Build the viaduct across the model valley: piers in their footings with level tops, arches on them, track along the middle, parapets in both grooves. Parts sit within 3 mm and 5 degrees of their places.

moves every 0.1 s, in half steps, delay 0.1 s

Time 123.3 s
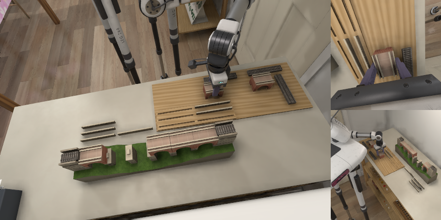C561 R531659357500600500489500599050e565599441

hold
R500490500
R498472498
R491450491
R477434483
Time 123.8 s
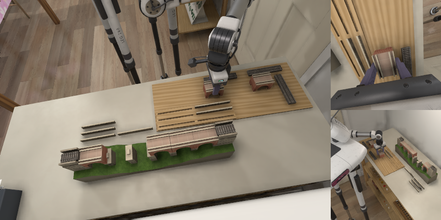C561 R531655357500600500489500599050e565597441

R460428469
R445430456
R435438446
R430446439
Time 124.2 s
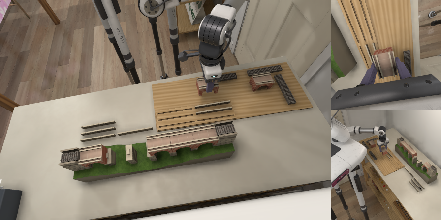C561 R522641350500600500489500599050e563589432

R424454437
R422460437
R422464435498498500500
R420466435
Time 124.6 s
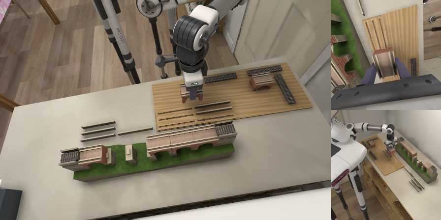C561 R506631337500600501488499599050e558582413

R420468435
R420470435500500502500
R420472435
R420472433
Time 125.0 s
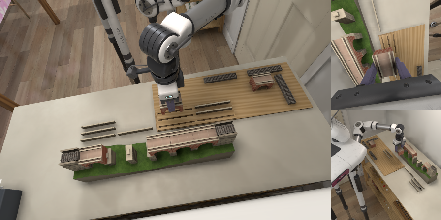C561 R489625323500600501487499599050e548576394

R420472433498500500500
R420476433
R418480433
R418486433
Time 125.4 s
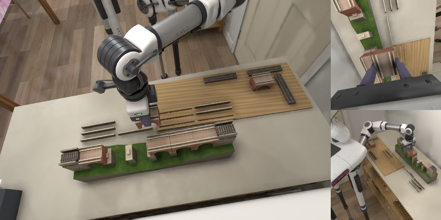C561 R472620309500600501487499599050e534573377

R418496433
R420508433
R430526439
R445544452498498502500
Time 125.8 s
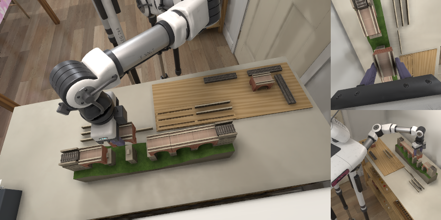C561 R455620295500600501487499599050e516574363

R466550470
R485544485
R496532494
R500518498
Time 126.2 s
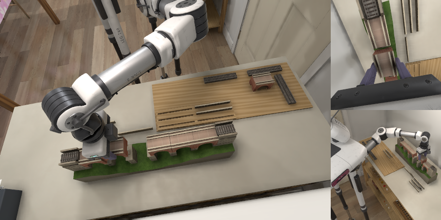C561 R448629290500600500486500599050e508579357

R500508500
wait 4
R500500500
hold
hold
R496504500
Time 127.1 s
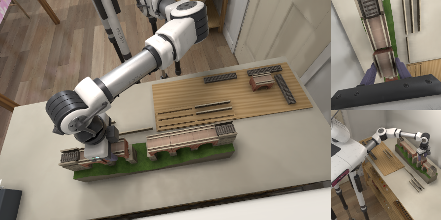C561 R448631289500600500486500599050e509580357

R492508497502502498500
R492510497
R494510500
R498508500
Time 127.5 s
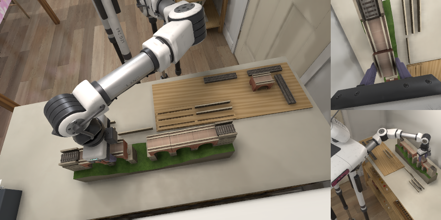C561 R447632289500600501487499599050e507581356

R500506500
R500506500
R500508500
R500510500
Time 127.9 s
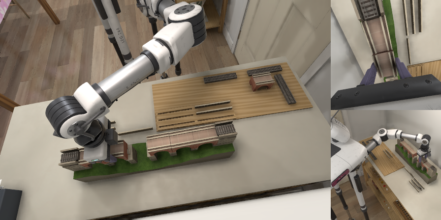C561 R447634289500600501487499599050e507582356

R500510500
R500508500
R500504500
R500504500
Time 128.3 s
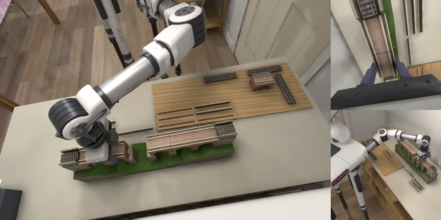C561 R447636289501600501487499599050e507583356

hold
hold
R500504500500500500515
R500504500500500500510
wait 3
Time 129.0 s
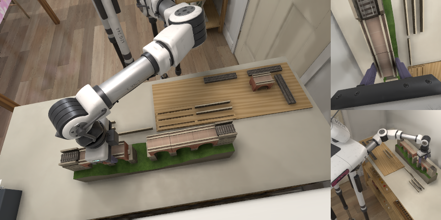C561 R447636289501600501487500599057e507582356

hold
R500488500
R500470500
R508450505
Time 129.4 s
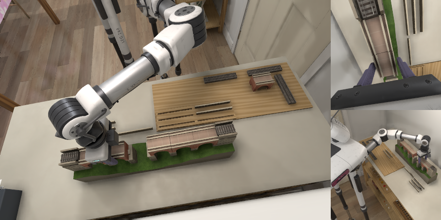C561 R447636289501600501487500599060e507582356

R521432513
R544434527
R572454541
R589480550
